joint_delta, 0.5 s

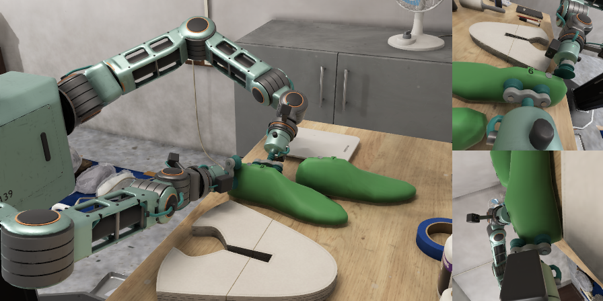R joints 91 4 76 97 -2 21 3, 497 276 69, 30 93 -21, -6 -20 -98, 40. L joints 125 58 37 91 7 -61 70, 553 304 64, 0 -88 -48, -100 1 -1, 0. Torso joints 451. Camera 944 -610 637, -42 78 -46, 89 45 -4

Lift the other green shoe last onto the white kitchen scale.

R566509564515585491576500 L580495518499544462551500 T499
